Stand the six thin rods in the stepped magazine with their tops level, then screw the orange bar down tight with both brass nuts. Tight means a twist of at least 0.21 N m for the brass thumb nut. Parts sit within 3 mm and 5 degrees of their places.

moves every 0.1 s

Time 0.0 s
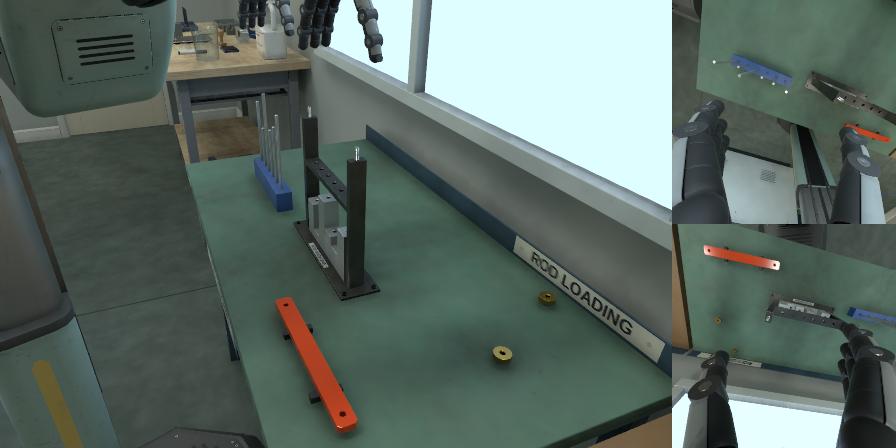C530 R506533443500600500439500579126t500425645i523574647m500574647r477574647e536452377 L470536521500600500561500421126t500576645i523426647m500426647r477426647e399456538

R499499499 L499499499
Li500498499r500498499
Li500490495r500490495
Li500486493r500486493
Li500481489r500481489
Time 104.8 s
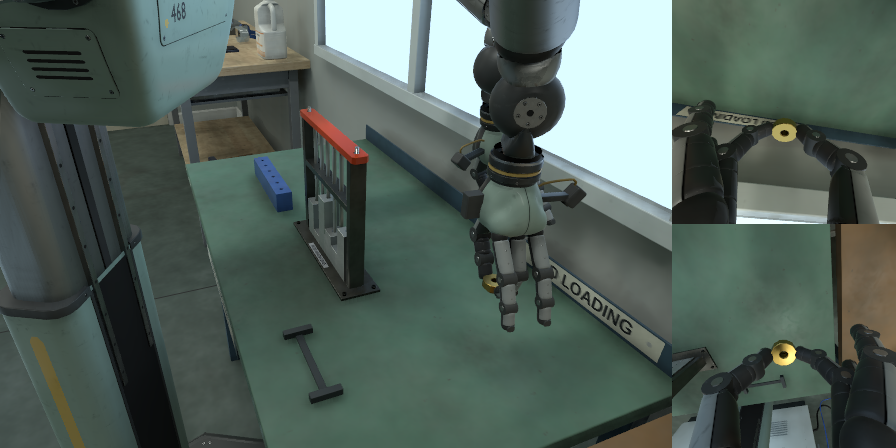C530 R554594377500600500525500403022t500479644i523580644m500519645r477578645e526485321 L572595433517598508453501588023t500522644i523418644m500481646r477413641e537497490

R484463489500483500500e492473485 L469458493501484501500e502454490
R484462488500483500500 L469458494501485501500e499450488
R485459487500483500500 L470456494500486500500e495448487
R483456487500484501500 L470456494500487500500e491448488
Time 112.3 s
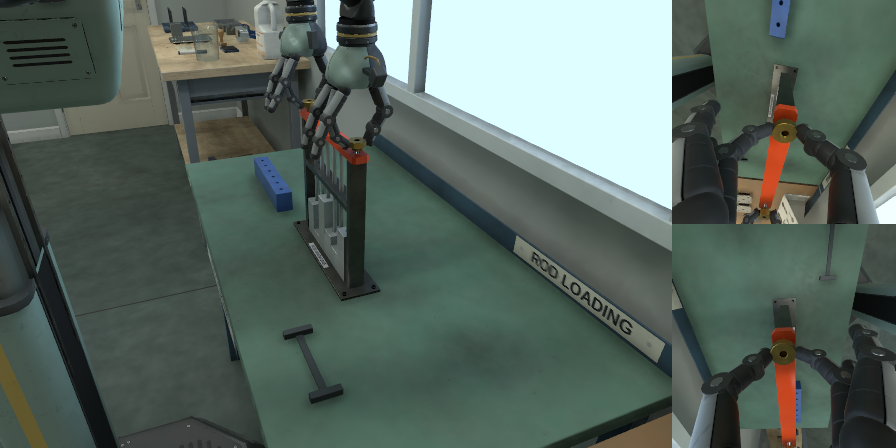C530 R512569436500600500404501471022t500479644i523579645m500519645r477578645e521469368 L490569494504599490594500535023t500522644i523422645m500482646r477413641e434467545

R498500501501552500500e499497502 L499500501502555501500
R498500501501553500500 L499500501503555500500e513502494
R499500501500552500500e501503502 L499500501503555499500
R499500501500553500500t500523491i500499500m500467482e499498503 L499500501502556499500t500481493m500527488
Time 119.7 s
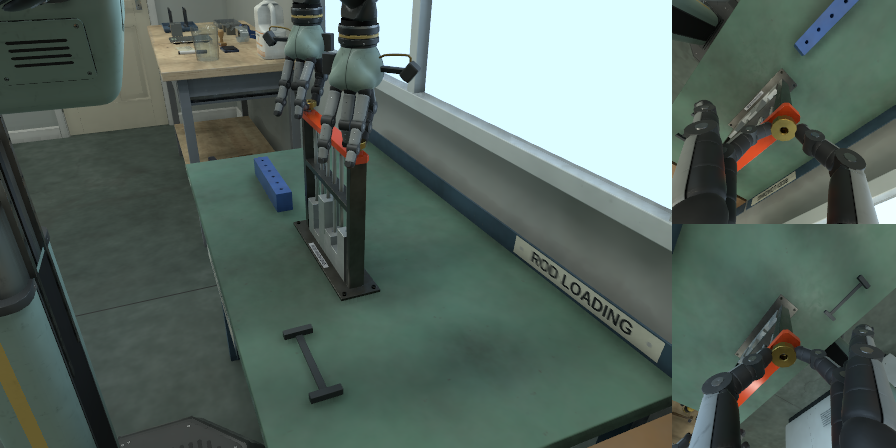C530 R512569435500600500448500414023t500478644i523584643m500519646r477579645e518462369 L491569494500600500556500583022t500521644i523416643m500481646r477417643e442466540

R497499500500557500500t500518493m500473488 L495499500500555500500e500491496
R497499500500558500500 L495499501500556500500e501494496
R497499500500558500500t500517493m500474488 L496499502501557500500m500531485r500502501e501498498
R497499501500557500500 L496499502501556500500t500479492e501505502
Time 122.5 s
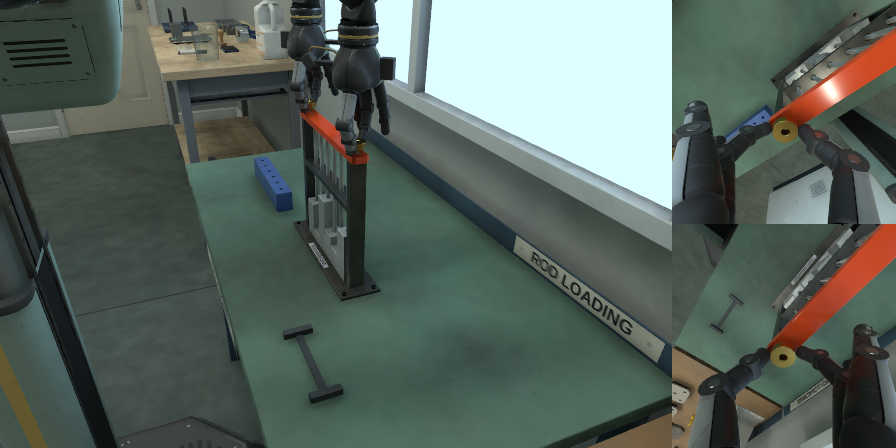C530 R512569436500600500531500595031t500474644i523584643m500523646r477580644e521468368 L490569494500600500473499404030t500526644i523411640m500478646r477422645e442464540

R499499498500442500500i500504497m500504500r500504498 L498499500501442500500t500503500m500497500
R498499498500441500500t500498500i500508495r500509495 L498500499501441500500m500499500e502506502
R498500499500442500500t500500501i500513491r500513492 L499499498500442500500t500501500
R499500499500442500500i500511492r500513491e495488505 L499499498500442500500t500499500
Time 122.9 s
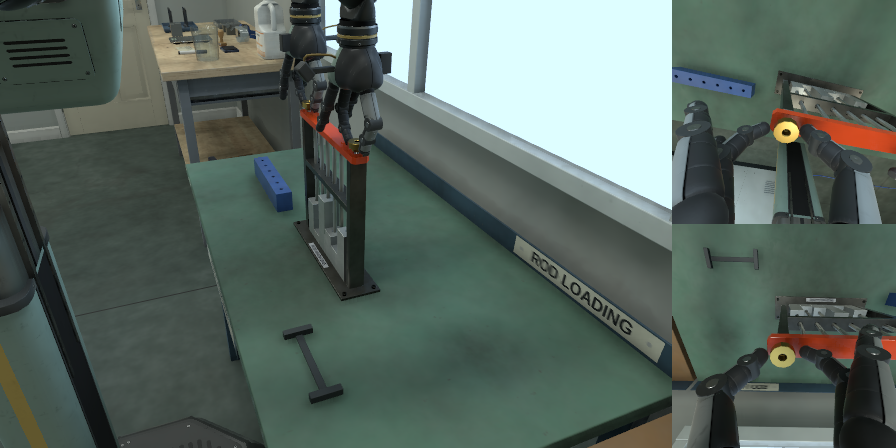C530 R512569436500600500446500584036t500472645i523590639m500526646r477590638e519464370 L490569494500600500557500418034t500528644i523411640m500476646r477422645e441467541

R499499499500442500500i500512491r500512492 L499500499500441500500t500499500i500494496m500499500r500489494
R499498500500442500500i500510492r500508494 L499499499500441500500i500491493r500486492e501505501
R499499500500443500500r500506495 L499499498500442500500t500500501i500493495m500498501r500486492
R499500498500443500500e493488506 L500499498501443500500r500488492
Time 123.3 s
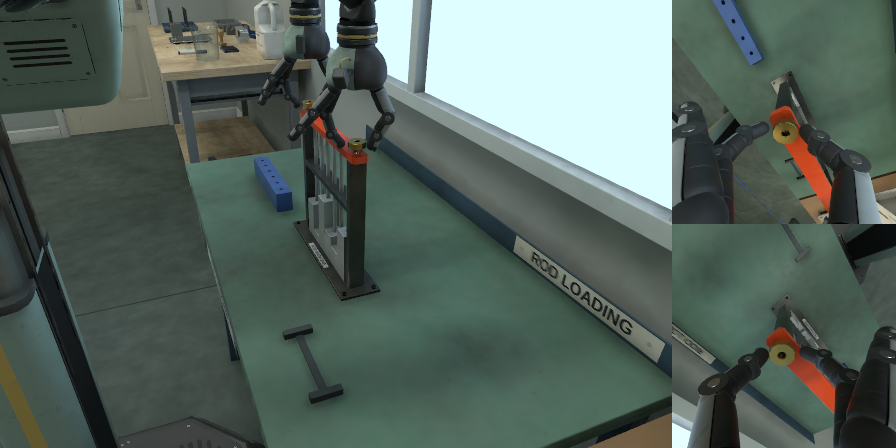C530 R511569436500600500401500513035t500473645i523600632m500526646r477599633e516459371 L490569494500600500600500492035t500527645i523406636m500475646r477408637e441470542

R500500498500442500500i500503497 L500499499500442500500t500501500i500496497r500491493
R500499499500442500500 L500499498500441500500i500496496r500492494e502500499
R499499499500443500500t500499499i500503497 L499500498500442500500i500496496e502494497
R499499498500442500500 L499499498500442500500r500496497
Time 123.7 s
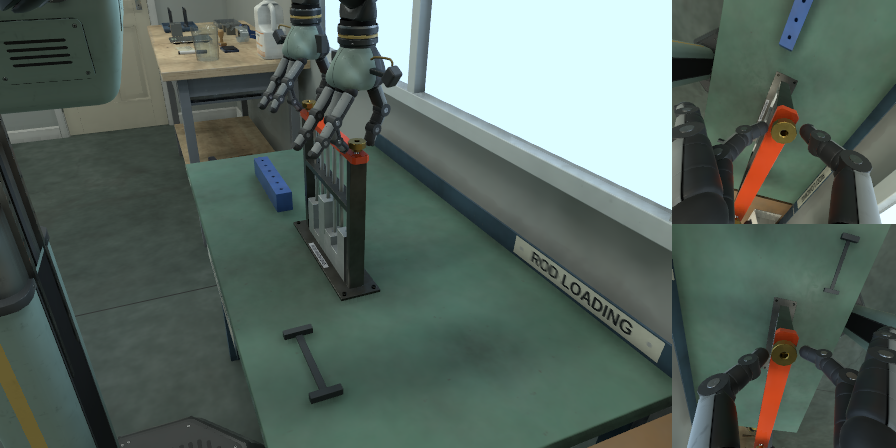C530 R512569435500600500426500432035t500473645i523599632m500526646r477599633e513453374 L490569494500600500570500572036t500528645i523404635m500474647r477399630e442470542

R499499498500442500500i500503497 L499499499500442500500i500494494e501503500
R499499499500441500500e498497501 L499499499500441500500
R499499499500442500500 L499499499500441500500e502499498
R500499499500442500500i500503498e502502499 L500499499500441500500e502496497
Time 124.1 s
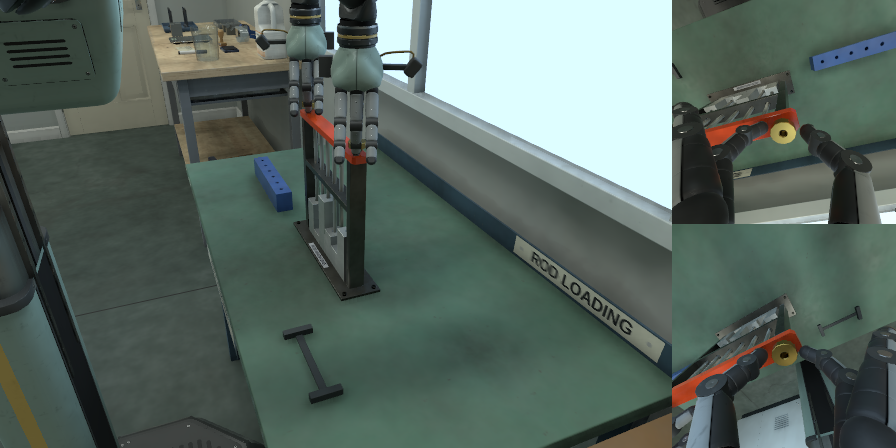C530 R512569435500600500506500400036t500472645i523599633m500526646r477599633e511450375 L490569494500600500488500599036t500528645i523402634m500474647r477398629e442471543

R500499499500442500500 L500499499500442500500
R500500499500443500500i500504497e502503499 L499499499500443500500e502504502
R500499499500442500500 L499499500500442500500
R499499499500442500500e502503499 L499499499500442500500e502496498
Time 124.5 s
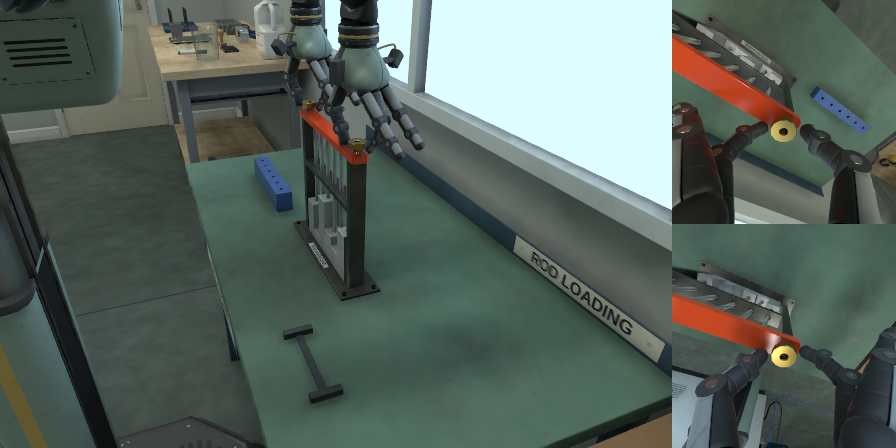C530 R513569435500600500580499440036t500472645i523602630m500526646r477599632e511450375 L490569494500600500417500555036t500528645i523402633m500474647r477398629e442472543

R499499499500443500500 L499499499500442500500e502495497
R499500499500442500500 L499498499500441500500
R499499499500446500500 L499499499500446500500e500504502
R499499499500466500500 L499500499500466500500
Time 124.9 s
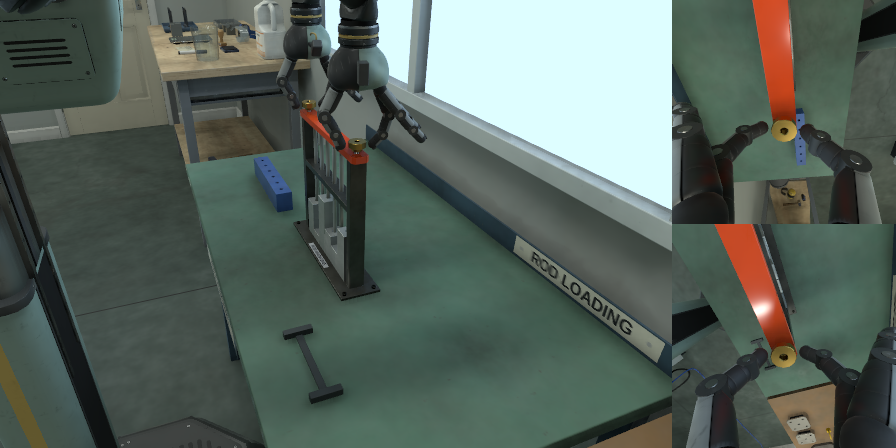C530 R512569436500600500599500510036t500472645i523601630m500526646r477599632e509448377 L490569494500600500401500483036t500528645i523402633m500474647r477398629e442471543

R499499499500489500500 L499499499500489500500
R499499499500498500500
hold
Rt500501500m500499500 Lt500499500m500502500
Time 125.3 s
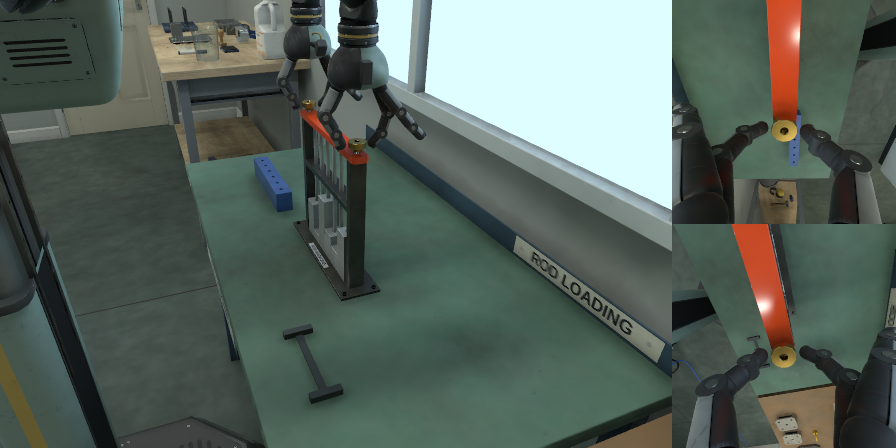C530 R512569436500600500598500521036t500472645i523601630m500526646r477599632e509447377 L490569494500600500404500473036t500528645i523402633m500474647r477398629e442471543

R499500498500503500500t500504500m500496500 L499499499500502500500t500496500m500505500
R499500498500505500500 L499499499500504500500m500505500
R499500499500505500500t500504500m500496500 L499499499500505499500t500496500m500505500
R499499499500505500500t500504500m500496500 L499499499500506499500t500496500m500504500
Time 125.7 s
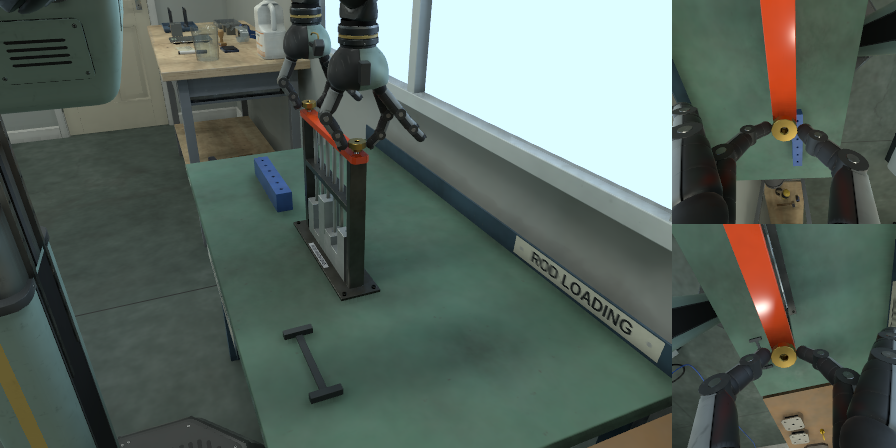C530 R512569436500600500599500514028t500476644i523601630m500522646r477599632e509448377 L490569494501600500402501479028t500524645i523402633m500479647r477398629e441471543

R499499499500505500500t500504500m500496500 L499499498500506500500t500496500m500501500
R499499499501509500500t500500501m500499500 L499499498500509500500t500497499m500507498
R499499499501527500500t500510497i500499500m500483494r500502498 L500499498501527500500t500490497i500498498m500519493r500505504
R499500498500547500500t500520492i500497503m500469485r500499501 L500499498501547500500t500484494i500502501m500529487r500506505e503494496
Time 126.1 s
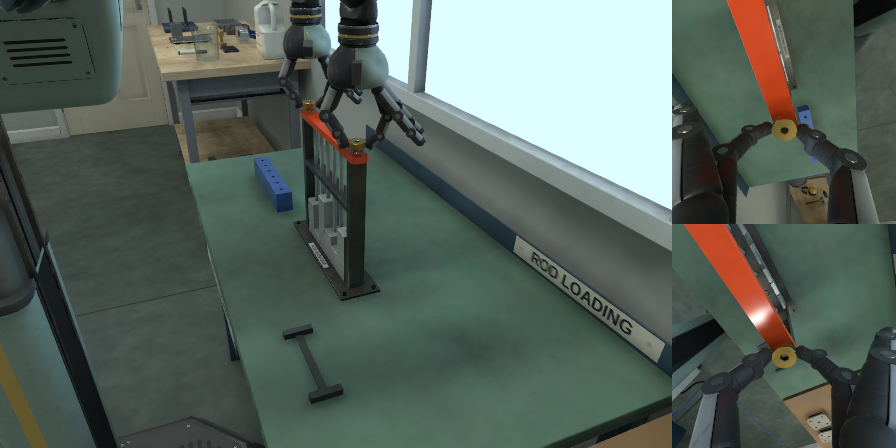C530 R512569436500600500599500483024t500478645i523599632m500520646r477598633e510449376 L490569494501600500401500510024t500522645i523403634m500481647r477400631e442471543

R499500497500555500500t500523490i500494505m500465482r500496503 L499499498500555500500t500483493i500504503r500506505
R498499497500557500500t500523490i500494505m500464481r500494504 L498499497500557500500t500482493i500504503m500527487r500506505e502493496
R497499497500559500500i500493505m500466483r500494504 L497499497500559500500i500502502m500528487r500506505
R497499497500558500500t500521491m500468484r500493504 L497499498501558500500t500482493i500501501m500529486r500507505
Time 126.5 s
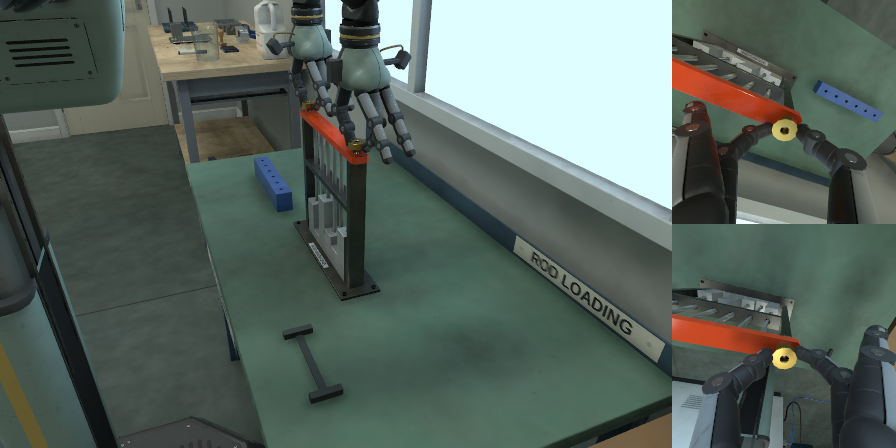C530 R513569436500600500552500415022t500479644i523591639m500519646r477592638e514455373 L491569494501600500443501582023t500522644i523410639m500481646r477407637e442468541

R496499497500558500500t500520492i500497502m500469485r500493504 L497499498501558500500r500507504e503492495
R496499498500558500500t500519492r500493504 L496498499501559500500t500483493m500528487r500504503
R495499498500557500500i500501499m500470486r500493504 L496498499500558500500i500501501m500527487r500505503
R495499499501557500500r500493504e505511497 L496499499500557501500e502494496
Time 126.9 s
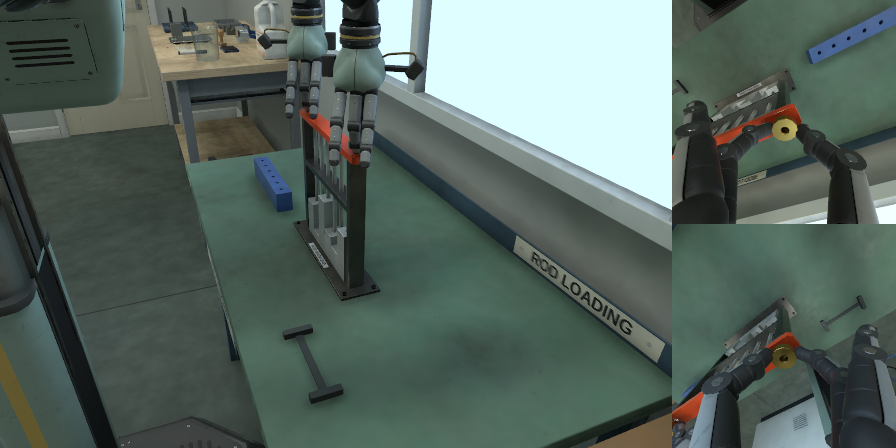C530 R513569435501600500468500405022t500479644i523586642m500519646r477583643e517460370 L491569494501600499527501596023t500522644i523411640m500481646r477414642e442465540

R495499500501558500500r500494503e505511498 L496499500501558500500t500484494m500527488r500501501e503492494
R496499501500557501500e505512498 L496499501501557500500r500501501e503494496
R496499501500557501500e505513499 L497499501501557500500e502504501
R496499502500557500500e505513499 L497499502500558500500r500498498
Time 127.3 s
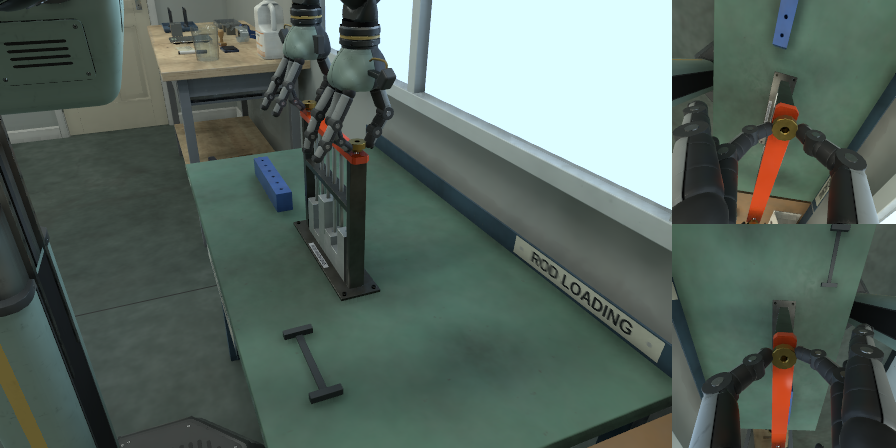C530 R512569434500600500407500463022t500479644i523584643m500519646r477579645e519465369 L491569493500600500591500542023t500522644i523411640m500481646r477415643e442463539

R497500502500558500500e505513499 L497499503500559500500
R497499503501558500500 L498499503501558500500
R498499503501558500500 L498499503501558500500e501505502
R499500503500558500500t500519493m500471487r500499500e500501503 L499499503500558500500
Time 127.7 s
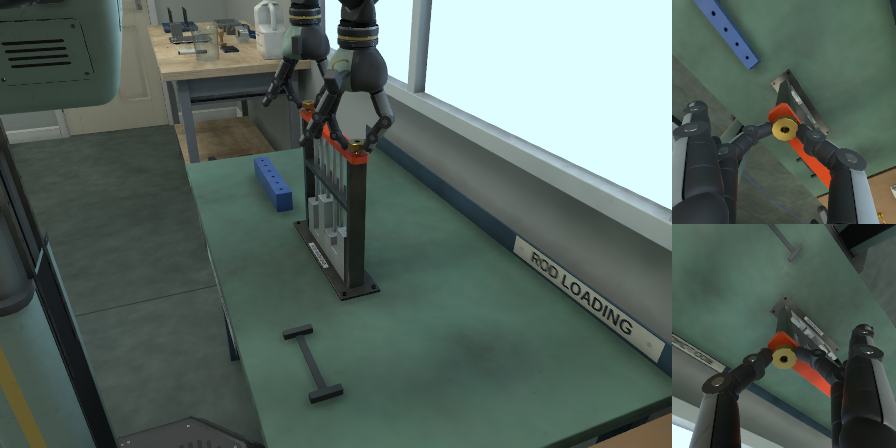C530 R511569435500600500412499547022t500479644i523584643m500519646r477579645e521470367 L490569493499600500590500457022t500522644i523411640m500482646r477416643e442463539

R499499503500558500500e498497505 L499499503500558499500m500525489
R500499503500558499500 L500499502500558499500
R501499502500557500500e500501502 L500500502501557500500e501506502
R501499502501557500500t500518493m500473488e499497502 L501500501501557500500t500484494
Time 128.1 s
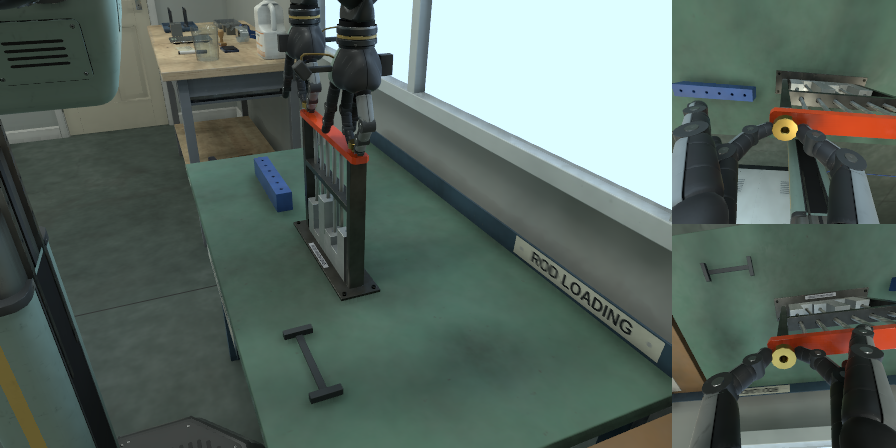C530 R511569435500600500479500598022t500479644i523584643m500519646r477578645e521470368 L490569494499600500524500403022t500522644i523411640m500482646r477417643e442463539

R501500501500558499500m500474488 L501499501500557499500
R502500500500558499500t500517493m500475489e500500501 L501499500500558499500m500524489
R502500500501558500500e498496501 L501499500500558500500
R502500499501554500500t500516494m500476490 L501499499500555500500
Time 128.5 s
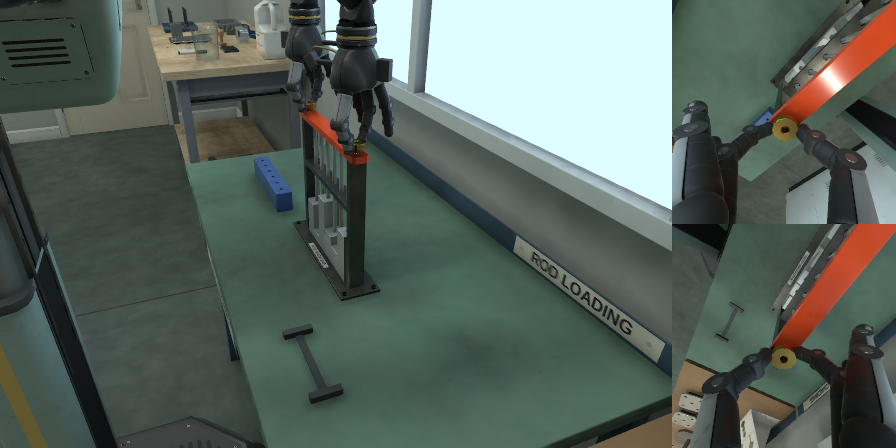C530 R512569436500600500560500580022t500478644i523584643m500518646r477578645e521469368 L490569494500600500442500418023t500522644i523411640m500482646r477417643e442462538

R502500498500533500500 L501499498500533500500
R501500498500512500500 L501499498500512500500
hold
hold
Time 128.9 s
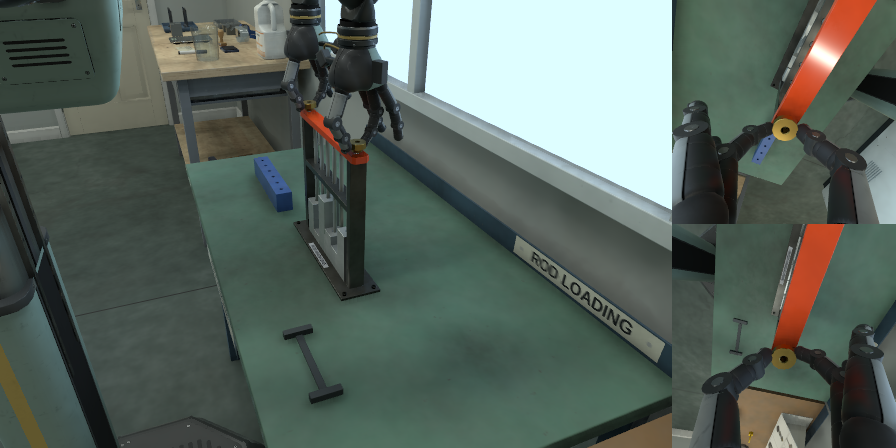C530 R512569436500600500575500566023t500478644i523584643m500519646r477578645e521471368 L490569494500600500427500432023t500522644i523411640m500482646r477417643e442461538

R501499498500498499500t500512496i500504498m500482493 L500499498500497500500t500488496m500519493r500496497
R501499497500496499500t500504499i500501499m500493498 L501499498500495500500t500496499m500507498r500498499
R501499497500494500500t500499500i500499500m500501500 L501499498500494500500t500501500m500499500r500499500
R501500498500490500500 L500499498500490500500
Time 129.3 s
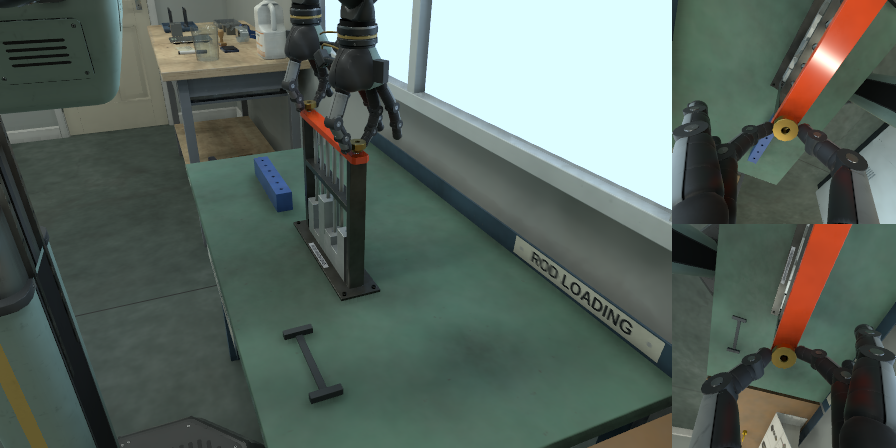C530 R512569436500600500570500571026t500477645i523584643m500521647r477578645e521471368 L490569494500600500432500427026t500524645i523411640m500480647r477416643e442461538

R501500498500472500500t500499500 L500499498500472500500
R501499499500453500500i500502499m500500499e496489504 L500499498500452500500t500500499m500499500
R500499500500444500500t500498500i500504498m500503500r500505498 L499499499501443500500t500503500i500498498m500496500r500497498
R498499500500442499500t500496500m500505500 L498499500501442500500t500504500m500495500e501505502
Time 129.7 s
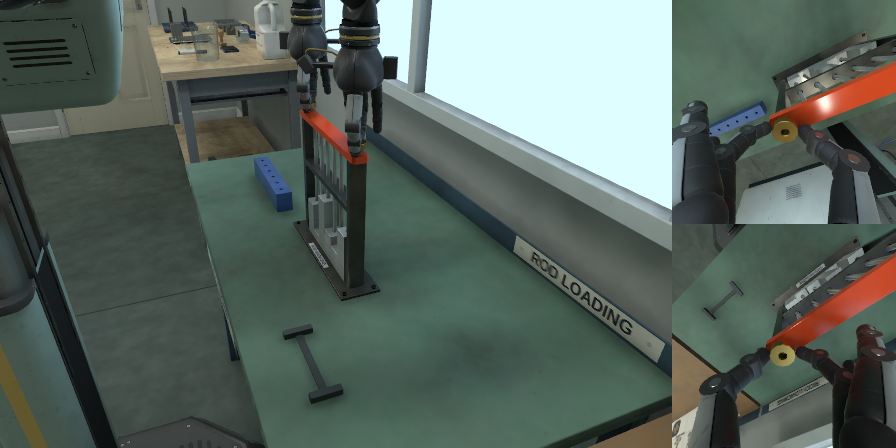C530 R512569436500600500508500600030t500475645i523586642m500522646r477580644e520467369 L490569494500600500495500400031t500526645i523411640m500477647r477415642e442464539

R498499499500442499500t500496499 L499499499500441499500t500504500r500498499
R498499498500443500500t500498499e495488504 L499499499500442499500t500502500i500494496r500493495
R499499498500442500500i500507495r500509495 L498499498500442500500t500500501i500492494r500490493
R499499499500443500500t500501500i500510493r500514492 L499499498500442500500t500499500i500491493r500490493e502507502
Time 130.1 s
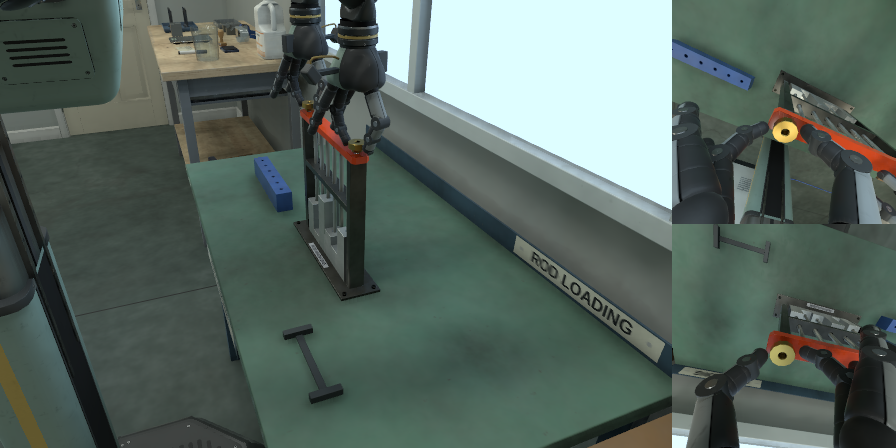C530 R512569436500600500429500570036t500472644i523591639m500525646r477587641e518462370 L490569494500600500574500433036t500528645i523404635m500475647r477408638e442467541

R499500498500443500500i500510493r500513491 L499499498500443500500i500493494r500492494
R499499499500442500500i500508493r500510492e493488506 L499499498500442500500i500495496r500495496e502505501
R499499498500442500500r500504497 L499499499500441500500r500494495
R499499498500443500500t500500501r500509493 L500500499500442500500
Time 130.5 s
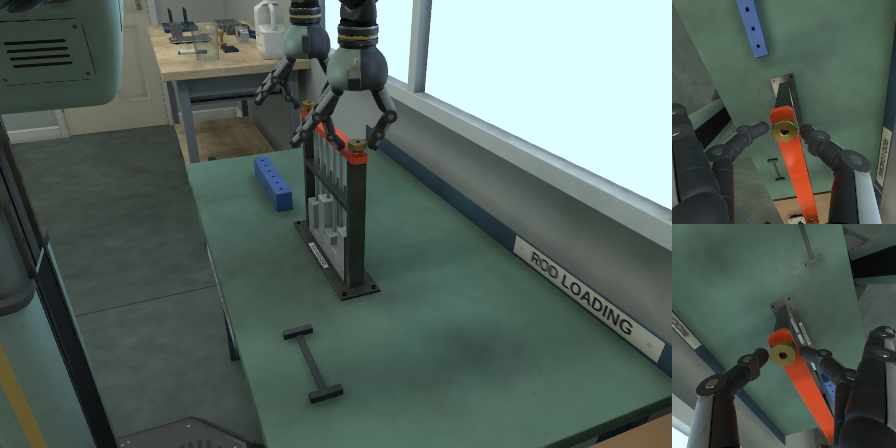C530 R512569435500600500400500491035t500473644i523597634m500526646r477596635e515457372 L490569494500600500599500515035t500527645i523398629m500474647r477400632e442469542

R500499498500442499500i500507494r500508493e493488507 L500500499500442500500e502506501
R500500499500443499500r500504496 L500499499500443500500r500498498
R499499499500442500500 L499499499500441500500e501504501
R498499498500442500500i500502498e496495504 L499500498500441500500i500500499e501496497
